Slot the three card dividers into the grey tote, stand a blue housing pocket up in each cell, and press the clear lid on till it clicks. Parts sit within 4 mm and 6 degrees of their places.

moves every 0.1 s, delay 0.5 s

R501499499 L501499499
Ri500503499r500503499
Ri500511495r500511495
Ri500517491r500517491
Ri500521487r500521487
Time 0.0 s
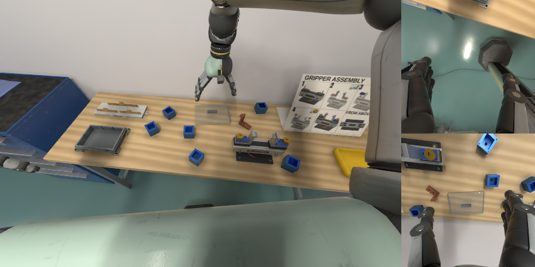C556 R515587359500600500400500493126t500425645i523574647m500574647r477574647e575508316 L379578278500600500600500507126t500576645i523426647m500426647r477426647e377499204

Ri500517489r500517489
Ri500511492r500511492
Ri500507494r500507494
hold
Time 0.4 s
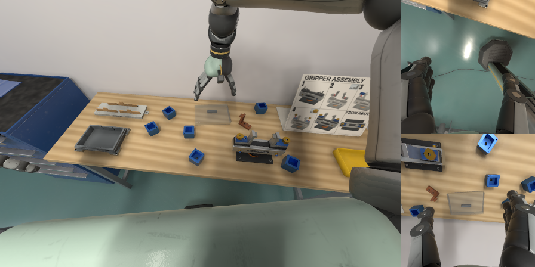C556 R515587359500600500400500493126t500425645i523583643m500574647r477583643e575508316 L379578278500600500600500507126t500576645i523426647m500426647r477426647e377499204

hold
R502497499 L502497499
R502491499e499492501 L502490499e499491502
R501483498e499483501 L501482498e499482502
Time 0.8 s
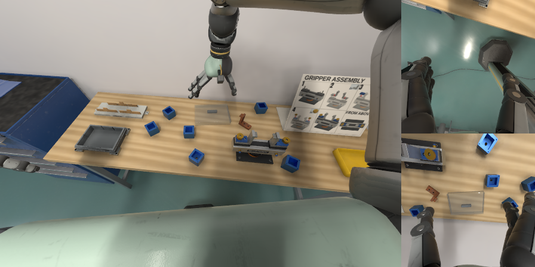C556 R515587359500600500400500493126t500424645i523600631m500574647r477600631e575508316 L379578278500600500600500507126t500576645i523426647m500426647r477426647e377499204

R501476498e499477500 L501476498e500477501
R501472498e498477499 L501472498e502476502
R501475499e498479500 L501475499e501478502
R501479499e498481501 L502479499e499480502
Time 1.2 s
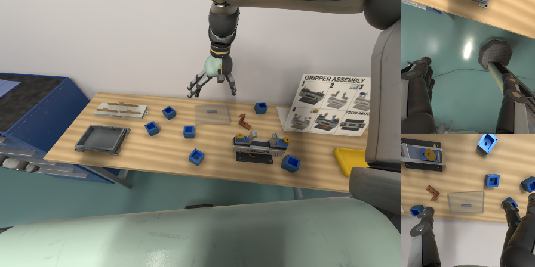C556 R515586359500600500400500493126t500424645i523602629m500574647r477602629e575508316 L379578278500600500600500507126t500576645i523426647m500426647r477426647e377499204

R501480500e499481501 L502480499e499480502
R501479499e499480500 L501479499e499479502
R501483498e500482501 L501483499e498481502
R502490498e500487502 L501489499e496487503
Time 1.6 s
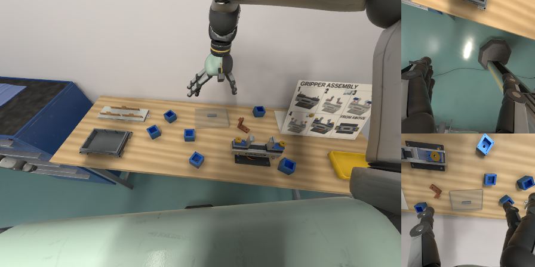C556 R515585359500600500400500493126t500424645i523602629m500574647r477602629e575507316 L379576278500600500600500507126t500576645i523426647m500426647r477426647e378498204

R502497499
hold
hold
hold
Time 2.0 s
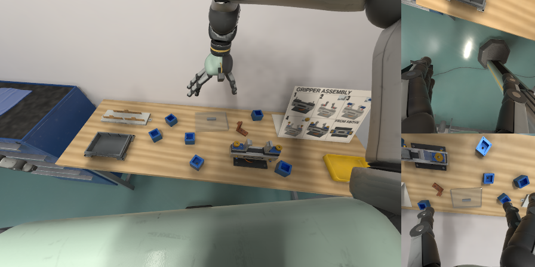C556 R515585359500600500400500493126t500424645i523602629m500574647r477602629e575508316 L379577278500600500600500507126t500576645i523426647m500426647r477426647e377499204

hold
B502502503
L502499498 B506507512
B511515524
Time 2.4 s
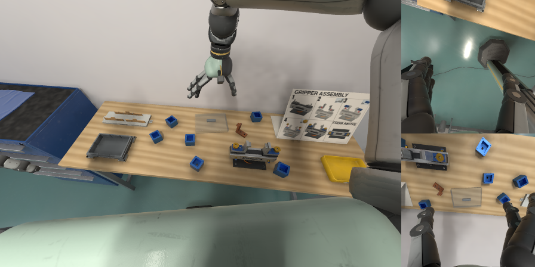C556 R515587359500600500400500493126t500424645i523602629m500574647r477602629e575508316 L379578278500600500600500507126t500576645i523426647m500426647r477426647e377499204

B516523537
B521530548
B525535556
B529541565
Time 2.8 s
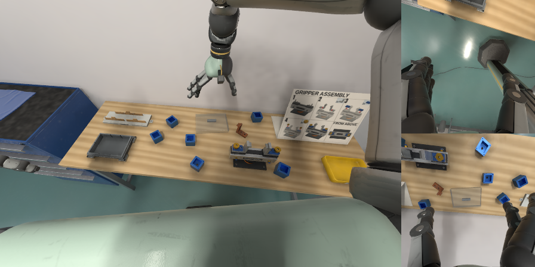C556 R515587359500600500400500493126t500424645i523602629m500574647r477602629e574508317 L378578278500600500600500507126t500576645i523426647m500426647r477426647e375499204

B531544571
B532547576
B532547576
B533548577
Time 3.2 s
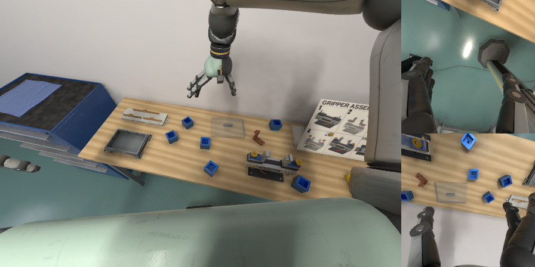C556 R515587359500600500400500493126t500424645i523602629m500574647r477602629e574508316 L378578278500600500600500507126t500576645i523426647m500426647r477426647e376499204

B532547574
B530544570
B527539563
B524534555
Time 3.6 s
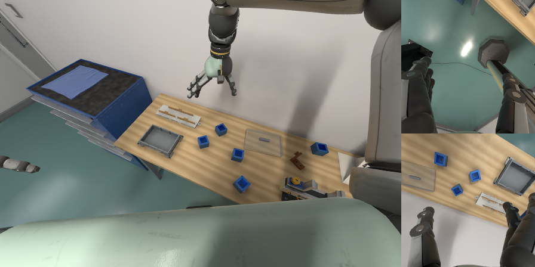C556 R515587359500600500400500493126t500424645i523602629m500574647r477602629e580508312 L379578278500600500600500507126t500576645i523426647m500426647r477426647e379499205

B520529547
B516521536
B511514524
B505507511
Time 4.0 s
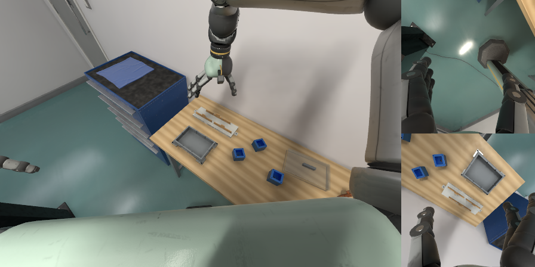C556 R516587358501600499400501493126t500424645i523602629m500574647r477602629e576508315 L379579278501600500600499507126t500576645i523426647m500426647r477426647e378499202

hold
hold
hold
hold
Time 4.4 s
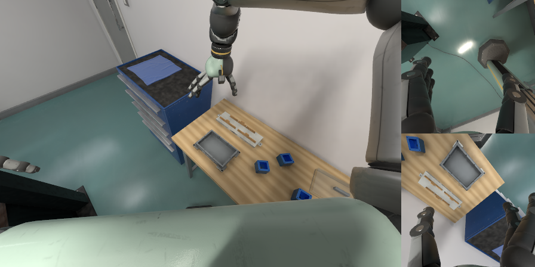C556 R516587358500600500400500493126t500424645i523602629m500574647r477602629e577508316 L380578278501600500600499507126t500576645i523426647m500426647r477426647e378499203

hold
hold
hold
hold
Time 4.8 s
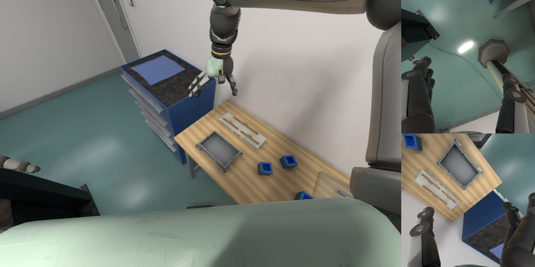C556 R515587359500600500400500493126t500424645i523602629m500574647r477602629e575508317 L379578278500600500600500507126t500576645i523426647m500426647r477426647e376499204

hold
R506499500t500501500
R510500503t500504500m500496500e502495497
R519500509500498500500t500507500m500493500e505489493
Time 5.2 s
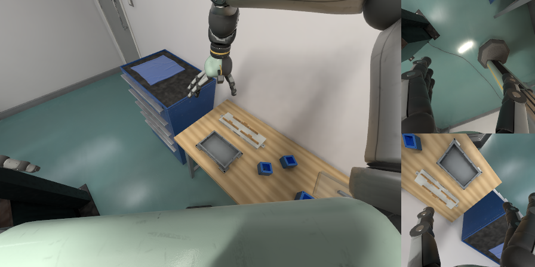C556 R515587359500600500400500493126t500424645i523602629m500574647r477602629e575508316 L379578278500600500600500507126t500576645i523426647m500426647r477426647e377499204

R528500513500496501500t500510500m500490500e507486490
R537502516499493501500t500511500m500490500e510486488
R541505517499492501500t500509500m500489500e511493492
R541508517500492501500t500507499m500489499
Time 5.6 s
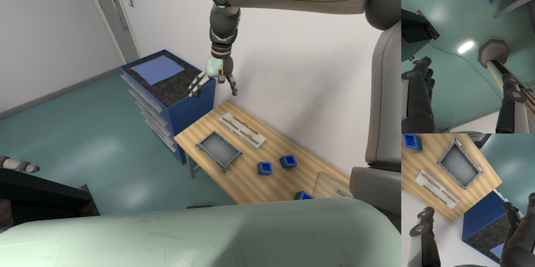C556 R518587360500600500400500493126t500427645i523602629m500571647r477602629e576508316 L379578278500600500600500507126t500576645i523426647m500426647r477426647e377499204

R539512517500492501500t500506499m500489499
R537515517499492501500t500506500m500489500
R536516517499492501500t500507500m500489500
R535520515500492501500t500508500m500489500
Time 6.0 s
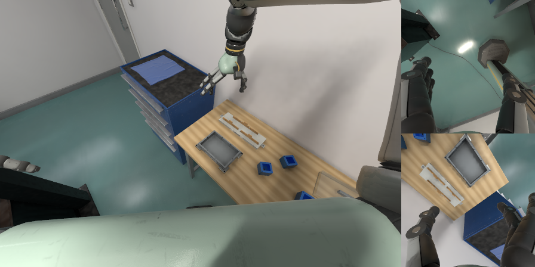C556 R534589368499600498402499483102t500439646i523602629m500558647r477602629e580502311 L379578278500600500600500507126t500576645i523426647m500426647r477426647e377499204

R533523513500492501500t500509500m500489500
R530525511500492501500t500509500m500489500
R528528510500492501500t500509500m500488500e508522508
R525532510500493502500t500509500m500488500e508527510
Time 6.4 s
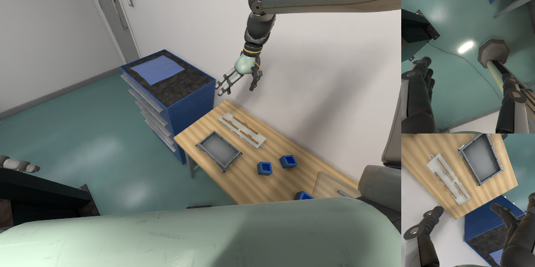C556 R547594374498600497404497472085t500444645i523602629m500547647r477602629e585506312 L379578278500600500600500507126t500576645i523426647m500426647r477426647e377499204

R522534510500493502500t500509500m500488500e505528510
R518535508500492501500t500509500m500495500e503530510
R516537506500492501500t500510500m500495500e502532510
R515539506500492501500t500511499e500532509
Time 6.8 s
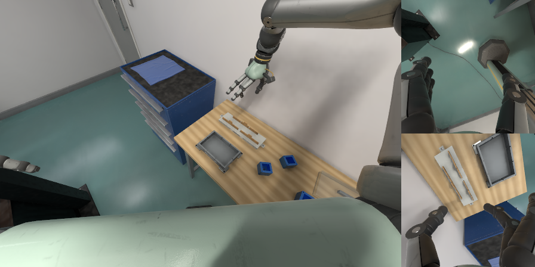C556 R560606380496600496408495460062t500453645i523602629m500533646r477602629e589514315 L379578278500600500600500507126t500576645i523426647m500426647r477426647e377499204

R513540506500492501500t500512499e497533509
R511544505500491501500t500503499m500495499e496537509
R510546504500491502500t500513497i500498502m500480493r500498502e494538509
R508546502500491502500t500502500i500501500m500501500r500501500e491539508
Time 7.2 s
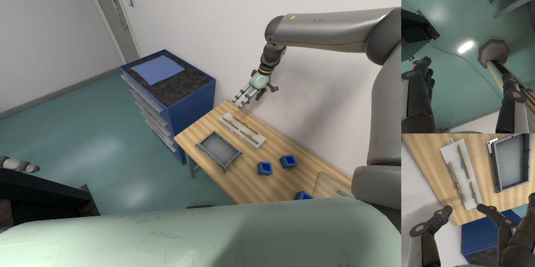C556 R569622384494600494414492450043t500463645i523602629m500524646r477602629e591527318 L379578278500600500600500507126t500576645i523426647m500426647r477426647e376499203

R506546500501492502500t500503501
R503539499501494501500t500501501
R502529499500496500500
R500518499
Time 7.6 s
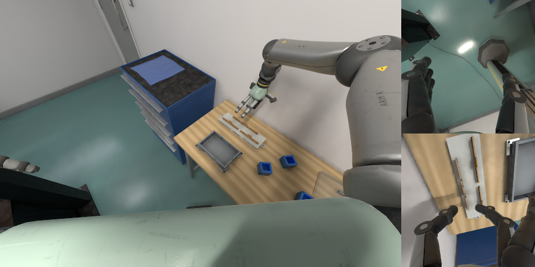C556 R574641387493599492421490439026t500472644i523602629m500516645r477602629e590542322 L379578278500600500600500507126t500576645i523426647m500426647r477426647e376499203

R500510498e494513499
R500504498501500500500
hold
hold
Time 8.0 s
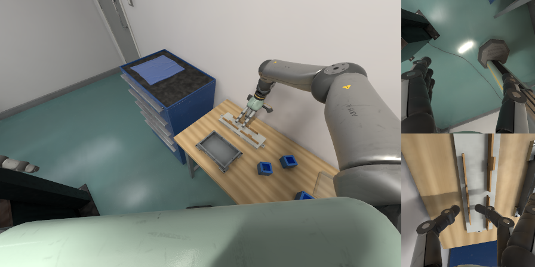C556 R575658387492599491428488432027t500476645i523603629m500521646r477603629e585554324 L379578278500600500600500507126t500576645i523426647m500426647r477426647e377499203

hold
hold
hold
R500498498
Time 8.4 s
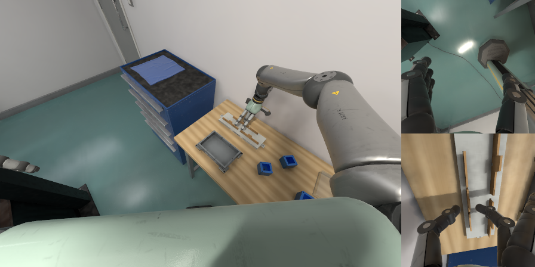C556 R575661387492599492428489432027t500477645i523603629m500522646r477603629e585558324 L379578278500600500600500507126t500576645i523426647m500426647r477426647e377499203

hold
hold
R501499498
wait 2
R500505498t500503500m500497500
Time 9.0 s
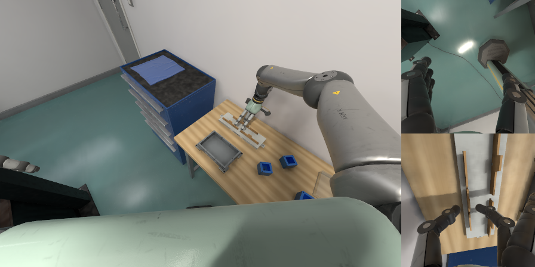C556 R575661387492599492428489431027t500477645i523603629m500522646r477603629e585557324 L379578278500600500600500507126t500576645i523426647m500426647r477426647e377499203

R499512497t500504500m500496500
R498517498t500504500m500496500
R498518499t500504500m500496500
R499514498t500504500m500496500
R499509498t500504500m500496500
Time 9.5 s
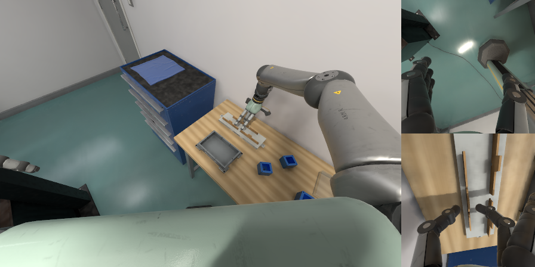C556 R575662387492599492428489432026t500477645i523603629m500521646r477603629e585558324 L379578278500600500600500507126t500576645i523426647m500426647r477426647e377499203

R500504498t500504500m500496500
Rt500504500m500496500
R501499498t500504500m500496500
Rt500504500m500496500
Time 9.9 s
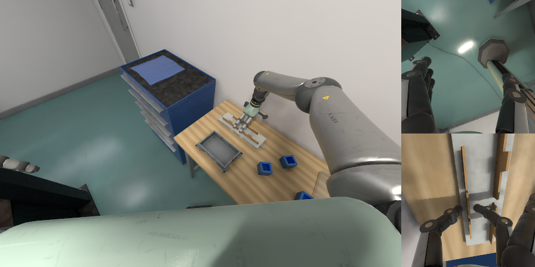C556 R574669387492599492428489432016t500482645i523603629m500516646r477603629e581563324 L379578278500600500600500507126t500576645i523426647m500426647r477426647e377499203

Rt500504500m500496500
Rt500504500m500496500
Rt500504500m500495500
Rt500499500m500499499
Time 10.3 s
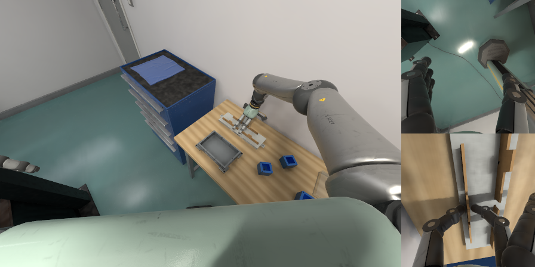C556 R574670387492599492428489432007t500487644i523603629m500511646r477603629e581564324 L379578278500600500600500507126t500576645i523426647m500426647r477426647e377499203

Rt500511494i500498502m500481490r500498502
Rt500523486i500495504m500466476r500495504
Rt500530480i500494506m500458466r500494506
Ri500494505m500459467r500494505
R500495499t500528482i500494505r500494505
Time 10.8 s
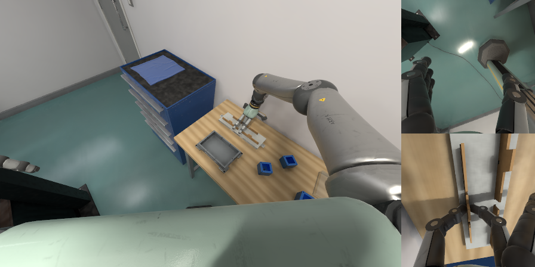C556 R574670387492599492428489432001t500489645i523603629m500508647r477603629e581564324 L379578278500600500600500507126t500576645i523426647m500426647r477426647e377499203

R500489499i500492506r500492506
R500481497i500494504r500494504
R498476495500500501500
R493474491i500497502r500497502
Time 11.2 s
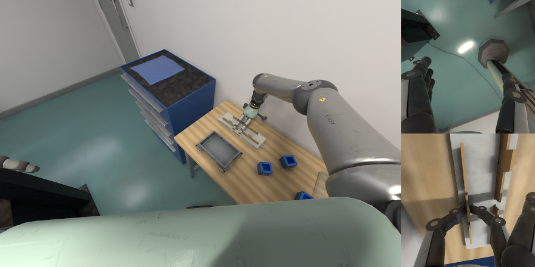C556 R574670387492599492428489432000t500492643i523598633m500506645r477598633e581564324 L379578278500600500600500507126t500576645i523426647m500426647r477426647e377499203

R487475486i500496502r500496502
R482477481
R478479477501500501500
R472484471i500496502r500496502
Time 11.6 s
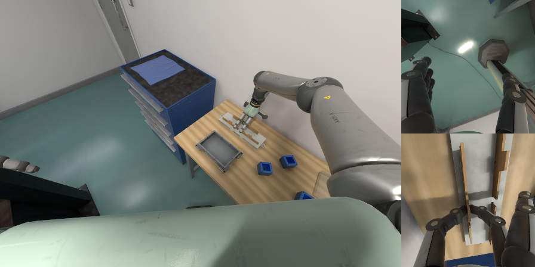C556 R573663386492599492428489432000t500492643i523589640m500506645r477589640e585559323 L379578278500600500600500507126t500576645i523426647m500426647r477426647e377499203

R467488466i500495502r500495502
R463492462500500501500
R461494459i500496502r500496502e507497496
R458497457500500501500e502499500
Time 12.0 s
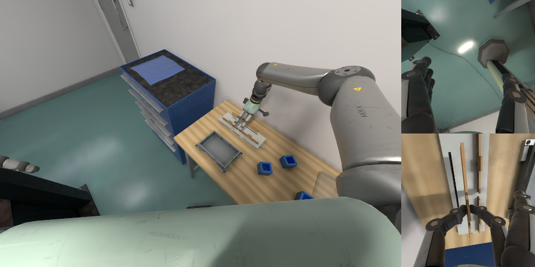C556 R565654379491599493428489432000t500492643i523585642m500506645r477585642e595551320 L379578278500600500600500507126t500576645i523426647m500426647r477426647e377499203

R456499456501500501500e498503502
R460504459e493507504
R467508466e489507505
R477513475e489511506
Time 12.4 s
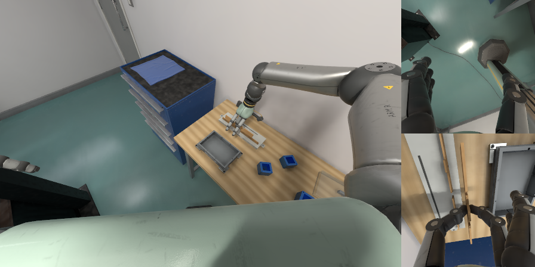C556 R552650366491599494428489432000t500492643i523580644m500506645r477580644e602549317 L379578278500600500600500507126t500576645i523426647m500426647r477426647e376499204

R486516484500500501500e493512503
R495514492
R500508497
hold
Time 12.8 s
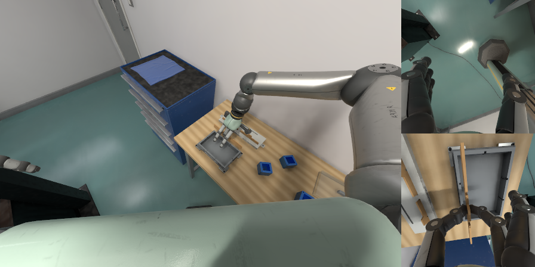C556 R534651348490599495428489431000t500492643i523579645m500506645r477579645e599551319 L379578278500600500600500507126t500576645i523426647m500426647r477426647e377499204

hold
R501499499
hold
hold
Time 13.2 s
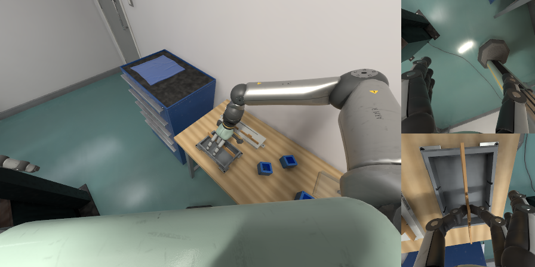C556 R528658342489599495428489432000t500492643i523579645m500506645r477579645e597555319 L379578278500600500600500507126t500576645i523426647m500426647r477426647e377499204

hold
R502500500
hold
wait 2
R500504500499500501500
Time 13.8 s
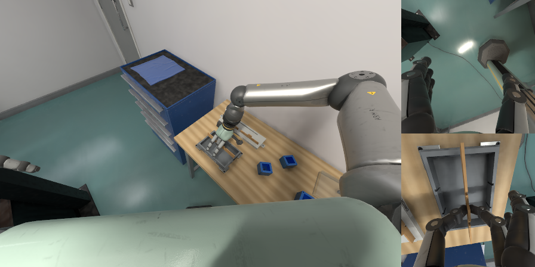C556 R528658342489599495428489431000t500492643i523579645m500506645r477579645e597555319 L379578278500600500600500507126t500576645i523426647m500426647r477426647e377499204

R498508501
R499509500499500501500
R500507499
R500505499
R500503499501500501500
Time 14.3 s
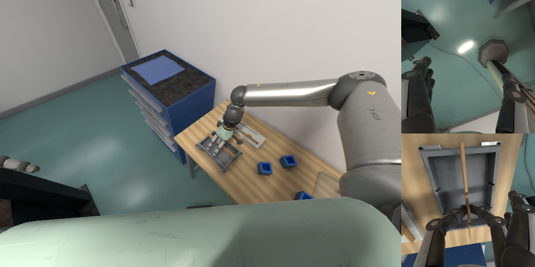C556 R528658343489599495428489431000t500492643i523579645m500506645r477579645e597556319 L379578278500600500600500507126t500576645i523426647m500426647r477426647e377499204

hold
hold
hold
R502499499
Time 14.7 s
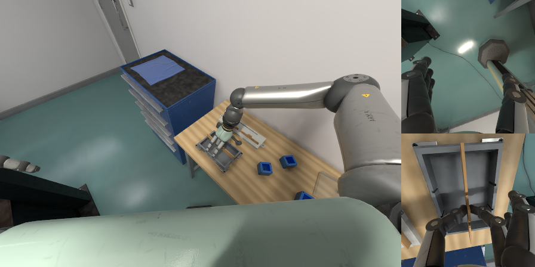C556 R528662343488599493428487432000t500492643i523579645m500506645r477579645e596558319 L379578278500600500600500507126t500576645i523426647m500426647r477426647e377499204

R502500499500499499500
R501501499499499499500
R500502499498500499500
R500502499499500498500
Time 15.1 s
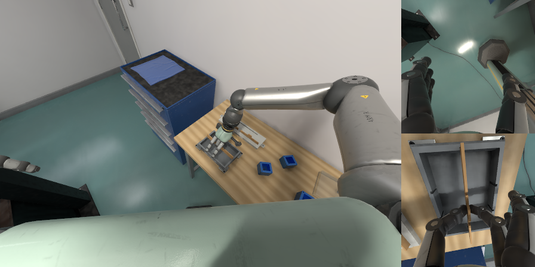C556 R528663343487599494428487432000t500492643i523579645m500506645r477579645e597558319 L379578278500600500600500507126t500576645i523426647m500426647r477426647e377499204

R500502499499500498500
hold
hold
hold
R501503499
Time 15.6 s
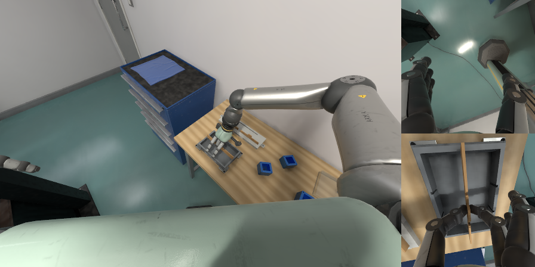C556 R528664343490599492429487431000t500492643i523579645m500506645r477579645e595558320 L379578278500600500600500507126t500576645i523426647m500426647r477426647e377499204

R501507500499500500500
R501510500
R501511499
R501511499
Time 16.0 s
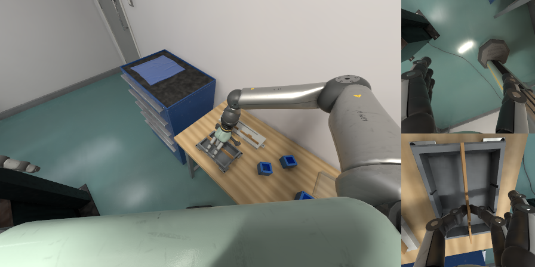C556 R528664343490599491428487431000t500492643i523579645m500506645r477579645e594559321 L379578278500600500600500507126t500576645i523426647m500426647r477426647e377499204

R501508499
R502505499
R501503499
hold
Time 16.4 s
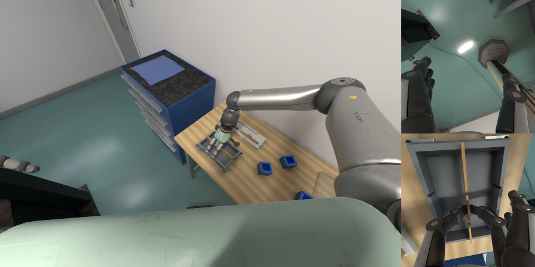C556 R528668343491599490428487432000t500492643i523579645m500506645r477579645e592561321 L379578278500600500600500507126t500576645i523426647m500426647r477426647e377499204

R501501499
hold
hold
Rt500515493i500499500m500476487r500499500
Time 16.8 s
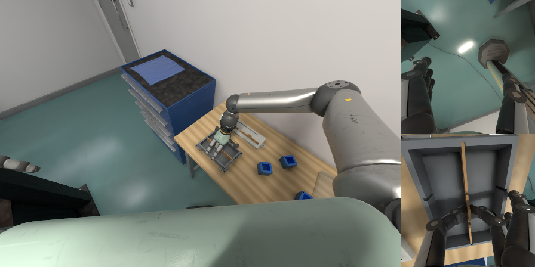C556 R528671343491599490428487432000t500492643i523579645m500506645r477579645e592563321 L379578278500600500600500507126t500576645i523426647m500426647r477426647e377499204

R501502499t500499500i500499500m500499500r500499500
R501501499i500501500m500500501r500501500
R501500499t500499500i500501500m500500499r500501500
Rm500500499
R501499499t500499500i500499500m500500499r500499500
R501498499t500495500i500501500m500504499r500501499
R501496499t500488501i500512493m500510500r500512493
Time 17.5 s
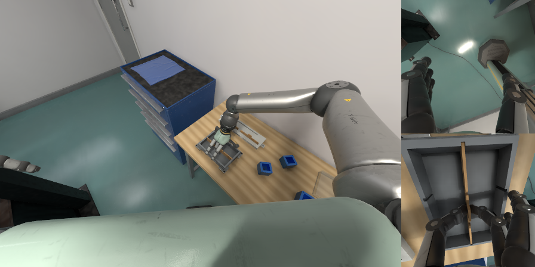C556 R528671343490599491428487432000t500490643i523579645m500508646r477579645e592563321 L379578278500600500600500507126t500576645i523426647m500426647r477426647e377499204

R501492499t500486501i500514492m500512500r500516491
R500488499t500491501i500513492m500509501r500516490
R501483499i500512491r500512491
R503479500i500509493r500508493
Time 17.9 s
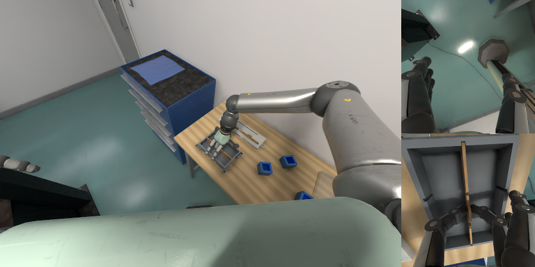C556 R528671343491599490428487432002t500489643i523579645m500510646r477579645e592563321 L379578278500600500600500507126t500576645i523426647m500426647r477426647e377499204

R510477502i500504496e510484497
R518479504i500504496r500503497e512483496
R528483508i500503497
R537488512i500503497
